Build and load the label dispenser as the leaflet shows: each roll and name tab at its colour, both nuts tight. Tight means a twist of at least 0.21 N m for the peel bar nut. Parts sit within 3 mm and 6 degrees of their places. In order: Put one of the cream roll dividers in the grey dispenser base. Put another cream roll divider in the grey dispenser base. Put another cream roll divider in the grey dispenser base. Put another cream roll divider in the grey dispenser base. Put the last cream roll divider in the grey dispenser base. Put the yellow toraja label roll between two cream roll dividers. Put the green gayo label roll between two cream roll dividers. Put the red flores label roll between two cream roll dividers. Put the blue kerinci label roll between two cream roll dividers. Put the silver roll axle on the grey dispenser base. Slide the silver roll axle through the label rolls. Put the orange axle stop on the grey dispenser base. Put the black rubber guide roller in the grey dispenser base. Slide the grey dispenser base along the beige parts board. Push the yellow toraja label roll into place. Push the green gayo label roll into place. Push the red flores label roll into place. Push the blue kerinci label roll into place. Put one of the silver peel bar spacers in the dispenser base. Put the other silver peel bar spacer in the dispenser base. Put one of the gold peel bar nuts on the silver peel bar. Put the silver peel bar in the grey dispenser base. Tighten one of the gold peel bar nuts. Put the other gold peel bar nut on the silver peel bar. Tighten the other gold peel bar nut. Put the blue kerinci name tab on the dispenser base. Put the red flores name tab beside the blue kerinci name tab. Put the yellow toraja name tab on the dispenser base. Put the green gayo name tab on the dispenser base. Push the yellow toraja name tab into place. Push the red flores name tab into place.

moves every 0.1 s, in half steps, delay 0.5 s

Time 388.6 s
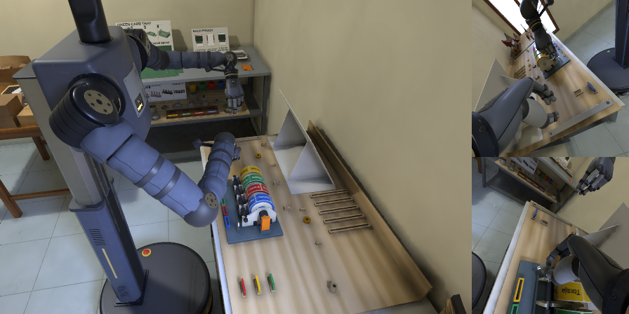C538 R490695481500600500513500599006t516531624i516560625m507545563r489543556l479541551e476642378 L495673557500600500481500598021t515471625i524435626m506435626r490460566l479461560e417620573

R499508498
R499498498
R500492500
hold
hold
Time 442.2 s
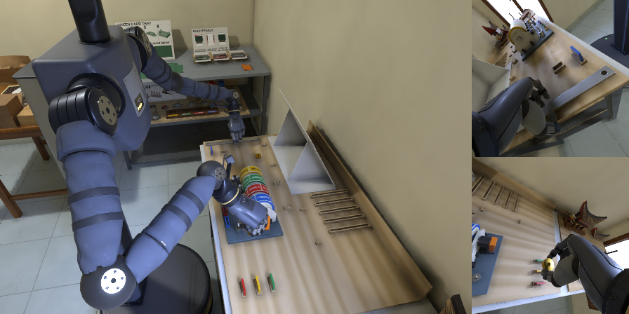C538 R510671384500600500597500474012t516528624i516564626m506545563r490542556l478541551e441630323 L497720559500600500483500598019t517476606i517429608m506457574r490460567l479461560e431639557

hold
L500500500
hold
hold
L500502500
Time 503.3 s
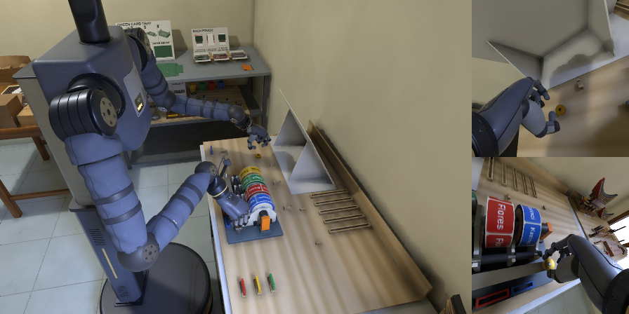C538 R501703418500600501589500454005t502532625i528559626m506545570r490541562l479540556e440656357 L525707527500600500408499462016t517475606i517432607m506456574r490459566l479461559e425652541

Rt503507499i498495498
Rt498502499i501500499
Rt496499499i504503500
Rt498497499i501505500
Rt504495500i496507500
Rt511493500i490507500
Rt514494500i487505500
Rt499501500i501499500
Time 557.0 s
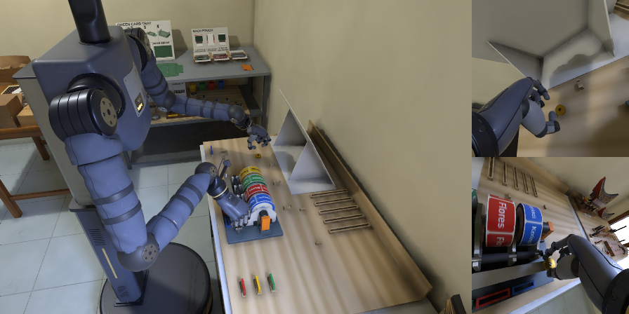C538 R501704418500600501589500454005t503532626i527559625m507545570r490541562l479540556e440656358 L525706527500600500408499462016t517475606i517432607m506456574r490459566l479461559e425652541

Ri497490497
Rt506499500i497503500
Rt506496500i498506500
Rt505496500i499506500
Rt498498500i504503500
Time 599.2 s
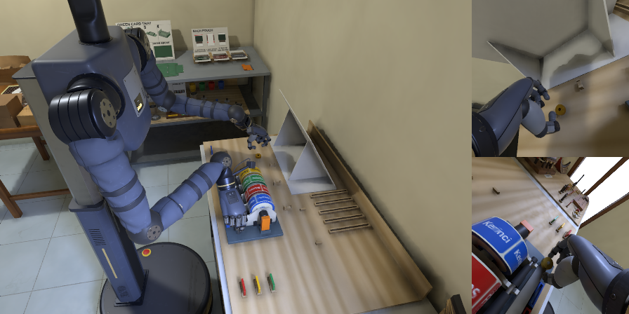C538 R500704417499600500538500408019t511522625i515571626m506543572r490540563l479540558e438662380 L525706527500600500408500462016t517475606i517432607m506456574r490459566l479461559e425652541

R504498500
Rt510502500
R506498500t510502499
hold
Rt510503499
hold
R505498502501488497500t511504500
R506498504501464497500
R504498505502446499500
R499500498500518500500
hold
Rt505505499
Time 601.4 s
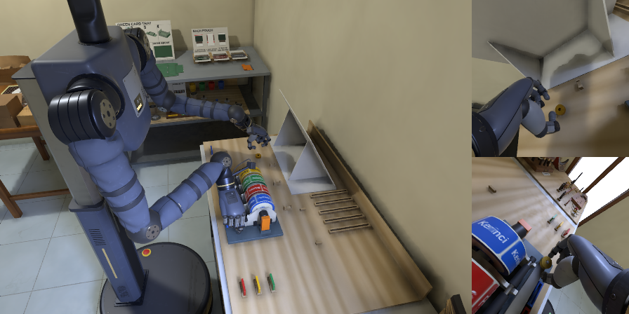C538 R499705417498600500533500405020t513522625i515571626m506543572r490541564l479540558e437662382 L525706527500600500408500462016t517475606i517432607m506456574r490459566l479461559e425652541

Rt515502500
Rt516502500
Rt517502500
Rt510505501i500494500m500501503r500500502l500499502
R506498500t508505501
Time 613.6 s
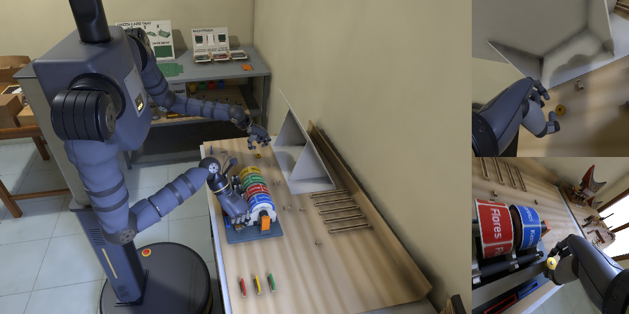C538 R501704419499600498579499439010t513532624i516569626m507545562r490543556l478542551e420664382 L525707527500600500408499462016t517475606i517432607m506456574r490459566l479461559e425652541

hold
hold
hold
hold
hold
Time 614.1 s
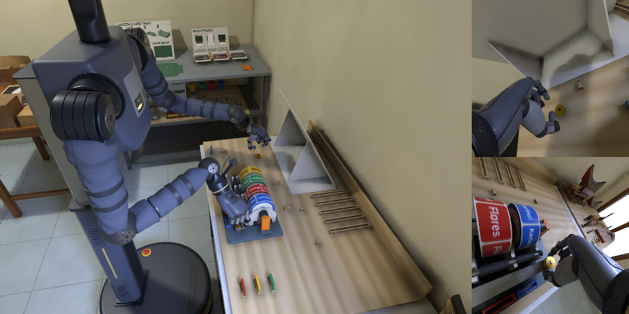C538 R500705419499600498579499438015t513528624i516572626m507545562r490543556l478542551e420664381 L525706527500600500408499462016t517475606i517432607m506456574r490459566l479461559e425652541

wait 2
Rt500496500m500499502r500499502l500499501
Rt501496500i499498499m500499506r500498503l501498503
Rt502496500m500500507r500497504l501498506
Ri499498500m500500506r500499506
Rt501495500i500503500m500500505
R499498498500496500500i500504500m500500504r500500504l500499502e505500487
R499498498502490499500l500500502e512498471
R500500496502484499500i500501500m499500502r500500502l500500502e515494457
R502500495503478501500
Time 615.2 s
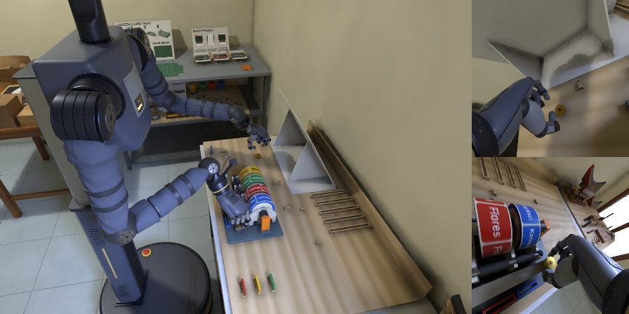C538 R501705419499600498579499439018t514524624i515571625m507544568r490541559l479540554e420664381 L525706527500600500408499462016t517475606i517432607m506456574r490459566l479461559e425652541

R501500493503476501500e494494470
R500498496502474499500
R499498498502474499500
R501500497502478499500
R501500497502484499500
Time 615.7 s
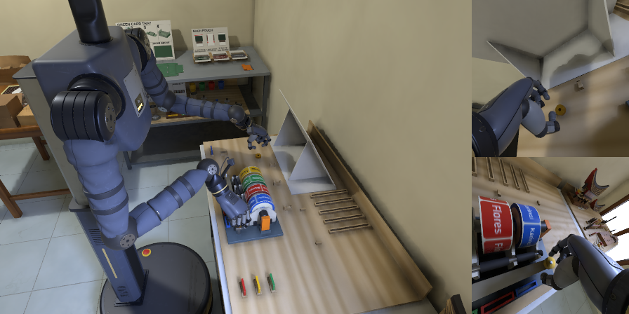C538 R500704418500600499583499444024t514520624i515575625m506544573r490540565l478539559e422663376 L525706527500600500408499462016t517475606i517432607m506456574r490459566l479461559e425652541

R501498497500488500500
hold
hold
hold
hold
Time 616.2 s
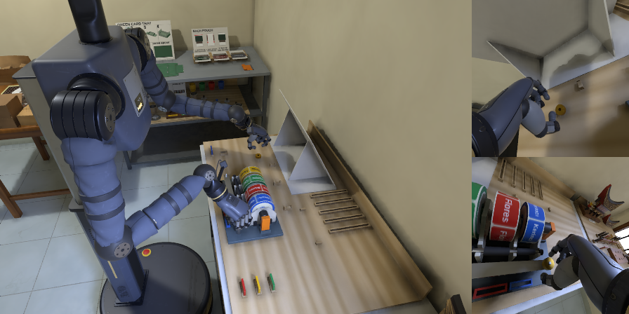C538 R501704417500600500593500464024t514520624i515575625m506544574r490541566l479540559e421662367 L525706527500600500408499462016t517475606i517432607m506456574r490459566l479461559e425652541

hold
Rt501505500i500495500
R500502500
R501502502i500495500
Rt500503500i500495500
Rt500503500i500495500
Ri500495500
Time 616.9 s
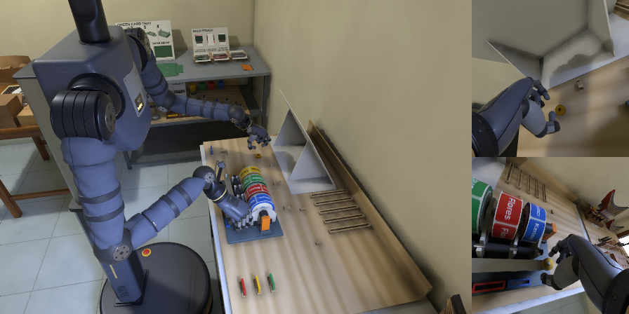C538 R501704417500600500595500469024t514520624i515575625m506544574r490541566l479540559e422661365 L525706527500600500408499462016t517475606i517432607m506456574r490459566l479461559e425652541

Rt500503500i500495500
Rt500503500i500495500
Rt500504499i500495498
Rt501512497i502487496m500500497r500500498l500500498
Rt502520493i503480492r500500497
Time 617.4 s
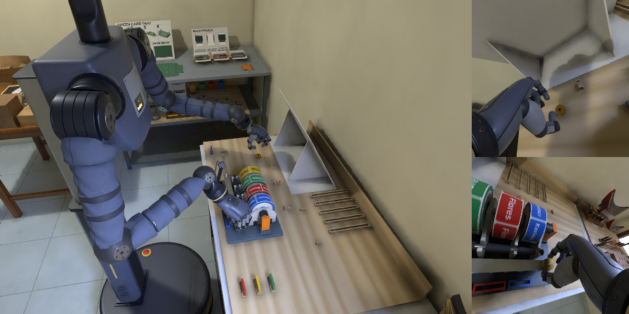C538 R501704417500600500595500469015t515525624i516568625m506544574r490541566l479540559e422661366 L525706527500600500408499462016t517475606i517432607m506456574r490459566l479461559e425652541

Rt502521493i503479492m500500497l501500497
Rt502522493i503479492m500500497r500500497
Rm500500497r500500497l501501498
Rm500500497l500500498
Rm500500497r500500497l500500498
hold
Rm500500497r500501497l500501498
hold
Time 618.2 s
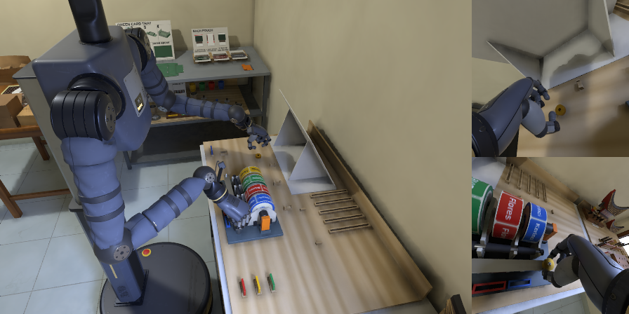C538 R501704417500600500595500469010t515528624i515563625m506544571r490540562l479540556e422661366 L525706527500600500408499462016t517475606i517432607m506456574r490459566l479461559e425652541

Rm500500497r500501498l500501498
hold
hold
R499500498500504500500t503521493m500501499r500501499l500501499
R497498499500508500500
R497498499500510500500
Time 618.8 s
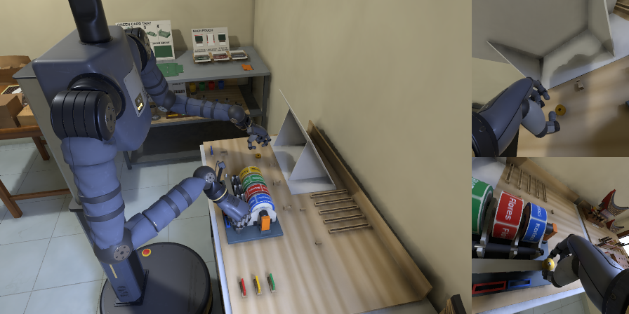C538 R501704417500600500595500469010t515528624i516563625m506544565r490541558l479541553e422661366 L525706527500600500408499462016t517475606i517432607m506456574r490459566l479461559e425652541

R497500499500510500500
R497500499500510500500
R497500499500510500500
R497500499500510500500
R500500500500510500500
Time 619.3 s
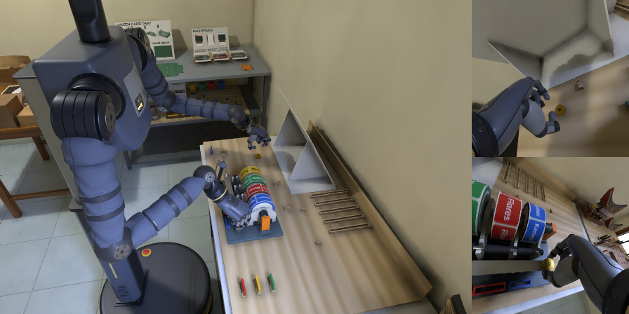C538 R501704417500600500594500466011t515528624i516564625m506545563r490542556l478542551e422661367 L526707527500600500408499462016t517475606i517432607m506456574r490459566l479461559e425652541

R499500498501510502500
R499498498500510500500t507521493r500501500
R499498498500510500500
R499500498500510500500
R499500498500510500500e508502503
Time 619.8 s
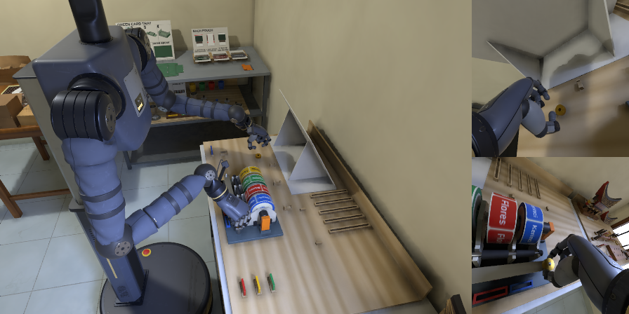C538 R501704418500600500591500458011t513528624i516564625m506545563r490542556l478542551e421662370 L526707527500600500408499462016t517475606i517432607m506456574r490459566l479461559e425652541

R498500496500510500500
R498500496498508501500t509522493e510500498
R497500499498506501500
R497498499500506500500
Re506500498
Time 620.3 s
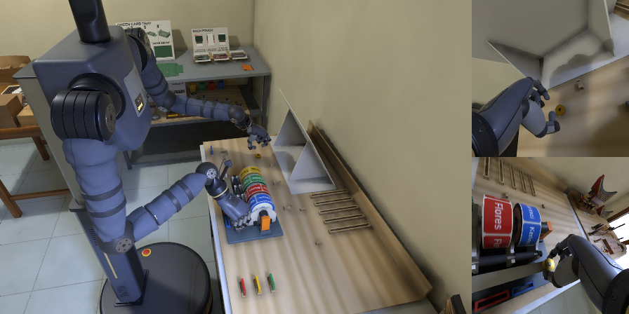C538 R501704418500600501587500451011t512528624i516563625m506545563r490543556l478542551e421663373 L525707527500600500408499462016t517475606i517432607m506456574r490459566l479461559e425652541

R497498497500504500500
R497498497500504500500t510522493i502480493
R497498499500506500500
hold
R498500501500504500500
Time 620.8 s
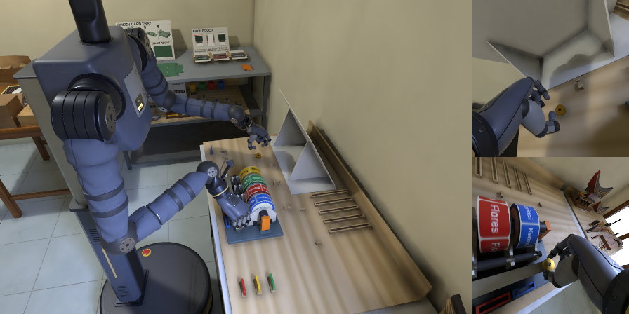C538 R501704417500600501584500446011t512528624i516564625m506545563r490543556l478542551e423663373 L526707527500600500408499462016t517475606i517432607m506456574r490459566l479461559e425652541

hold
R502500506500504500500
hold
R502498506502506499500
R502498506502508499500
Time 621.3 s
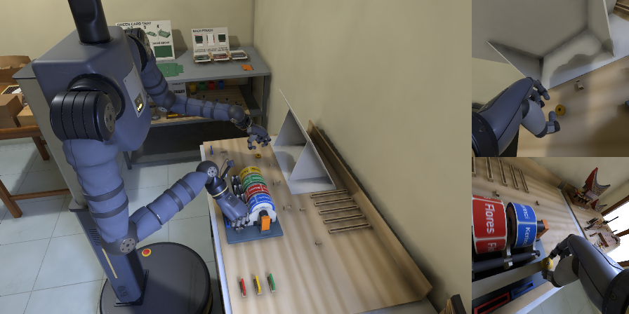C538 R500704416500600500582500443010t516528624i515563625m506545563r490543556l478542551e423663373 L525706527500600500408500462016t517475606i517432607m506456574r490459566l479461559e425652541

hold
hold
Rt505518495i502484495
Rt505515497i502490498m500499504
Rt503497502i501507502m499498524r500499501l500500501
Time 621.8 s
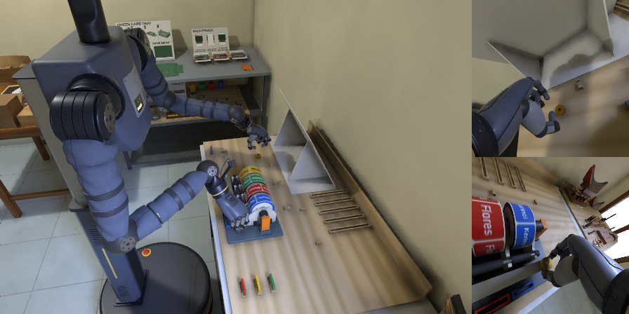C538 R500704417500600500580500440010t516529624i515563625m506545562r490543556l478542551e423663374 L525706527500600500408500462016t517475606i517432607m506456574r490459566l479461559e425652541

Rt501478503i503523503m498521553r500498504
Rt499463499i506533500m498555556r500497505l501498505
Rt499467498i505527499m500556536r500499505l501497506
R500502500t499480497i506518497l500499504
Rt500491498i503510498m502519500r500500502l500500502
Rt500496499i502506498m501511499r500500502l500500502
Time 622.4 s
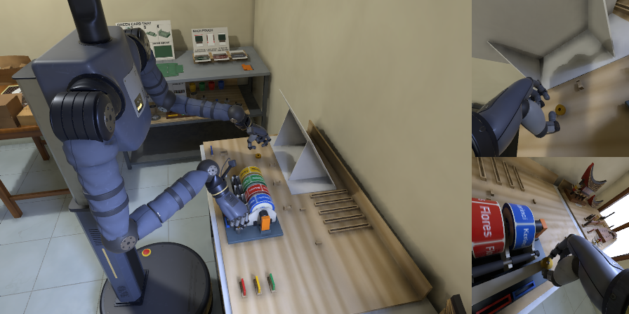C538 R500704417500600500579500439010t515528625i516565626m506542570r490543556l478542551e423663375 L525706527500600500408500462016t517475606i517432607m506456574r490459566l479461559e425652541

hold
Rr500500502
Rt500507501i500494500m500490500r500500502l500500501
R500500500501498502500t500511501i500489500m500487500
R500500500501492502500t500515501m500487500
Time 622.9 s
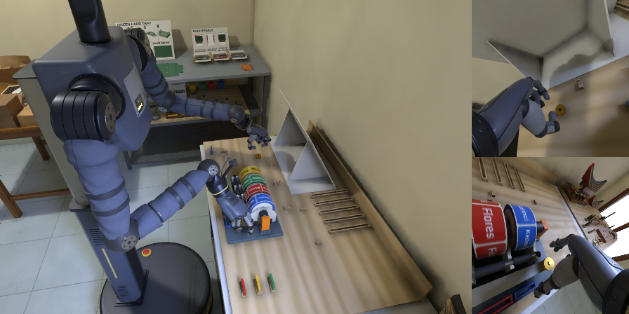C538 R501704417500600500579500439096t515490624i523603625m505599626r490541563l478540557e423663376 L525706527500600500408499462016t517475606i517432607m506456574r490459566l479461559e425652541

R500498500500488500500t500513500i500490499m500487500
R500498500500486500500t500513500i500488500m500488500
R500500500500484500500t500513500i500488500m500488500e505494476
R500500500500484500500t500513500i500487500m500488500
R500500500500484500500t500502500i500499500m500499500
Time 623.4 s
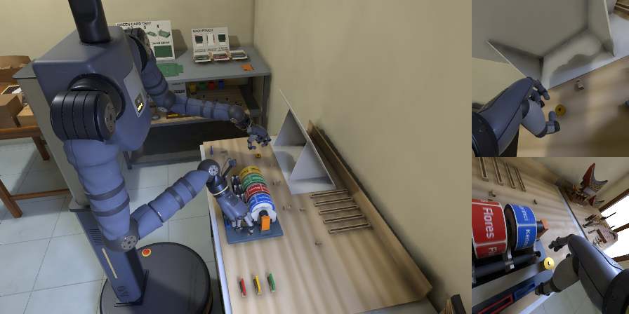C538 R501704417500600501580501440083t515497624i523594626m506596625r490540566l478539559e423663375 L525706527500600500408499462016t517475606i517432607m506456574r490459566l479461559e425652541

R502500499500484500500t500512498i500494499m500495499r500500499l501500499
R500500500500484500500t500502500i500497500m500496500r500500501l501500501
R499498498500486500500t500503500m500496500
R500500500500490500500t500503500i500498500r500500501l500500501
Rt501518496i500492498m500493498r500500497l500500498
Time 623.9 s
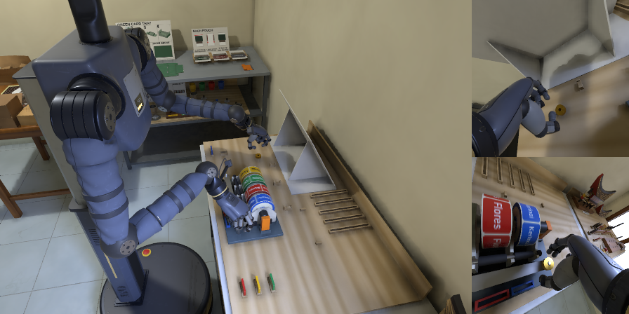C538 R501704417500600500587501451045t515517624i523577625m506577625r490541566l478540559e424662370 L525706527500600500408499462016t517475606i517432607m506456574r490459566l479461559e425652541

R502500499500498500500t500502500i500499500m500498500r500500499l500500499
Rt499495501i500502501m500501501
Rt500491501r500500502l500500501
Rt500495501
hold
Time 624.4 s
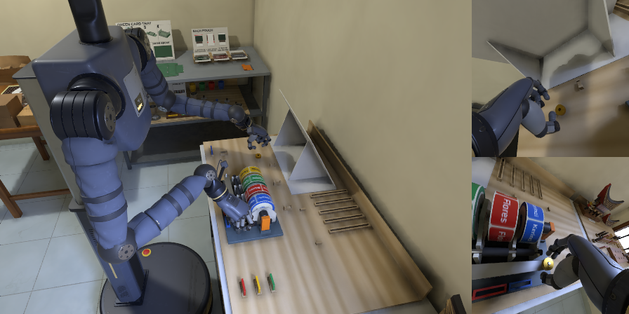C538 R501704417499600500593501462036t515523624i523573625m506574625r490540566l479539560e424661366 L525706527500600500408499462016t517475606i517432607m506456574r490459566l479461559e425652541

hold
Rt500506500i500495500m500495500
Rt500507500
R500502500i500494500m500495500
Rt500505500i500494500m500495500
Rt500500499i500494500m500495500
Ri500494500m500495500
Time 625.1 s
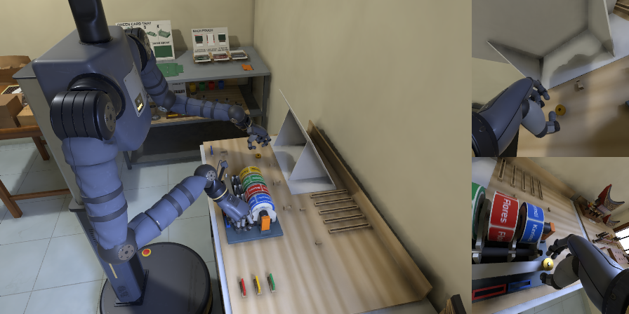C538 R501704417499600500593501463038t515520625i523573626m506573625r490540566l479539559e424661365 L525706527500600500408499462016t517475606i517432607m506456574r490459566l479461559e425652541

Ri500499500m500495500
Rt500499500m501495499
Rm501497500
R498500501t501510498i499492498m500495498r500500499l500500499
Rt502522494i498487496m499490495r500500497l500500497
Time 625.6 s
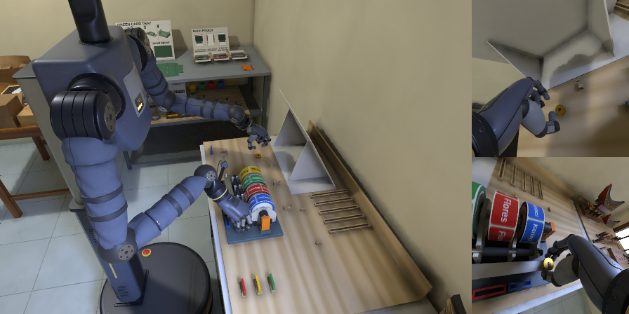C538 R501704417499600500593501463024t515526625i523564626m506565626r490540566l479539559e424661366 L525706527500600500408499462016t517475606i517432607m506456574r490459566l479461559e425652541

Rt503532488i498482493m499484491
Ri498482493r500500497
Rt504531488i497481493m499484493r500500497l501501498
Rm499485493l501501498
Ri496481493r500500497l501501498
Rm500487494l500500498
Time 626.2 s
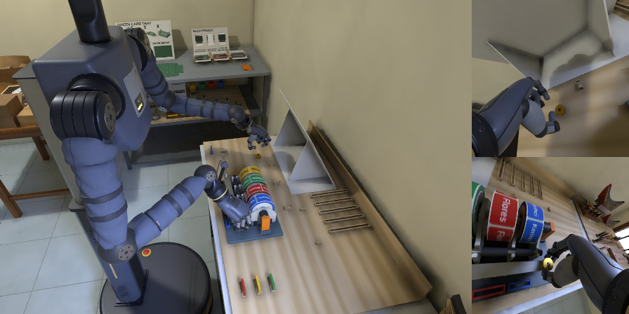C538 R501705417499600500593500462019t515527624i523562626m506561625r490540564l479540558e424661365 L525706527500600500408499462016t517475606i517432607m506456574r490459566l479461559e425652541

Ri496480492r499500497l500500498
hold
Rm500488494r500501498l500500498
R499498503500504500500
R499500503500506500500
R500500504500508500500r499501499l500501499
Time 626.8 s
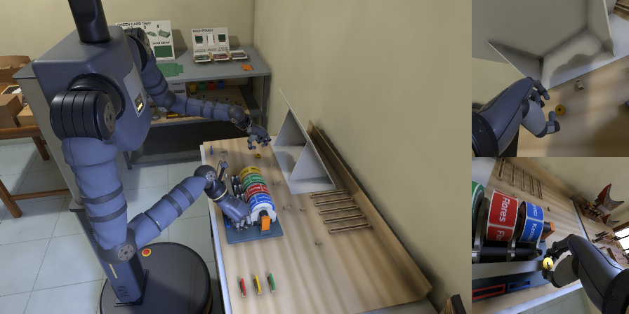C538 R501705417499600500593500462016t515528624i525561626m506558624r491540560l479540554e424661365 L525706527500600500408499462016t517475606i517432607m506456574r490459566l479461559e425652541

R500500504500508500500
R500500504502506499500
R499500503503506501500r500501499
R497500503501508502500
hold
R497500503500504500500
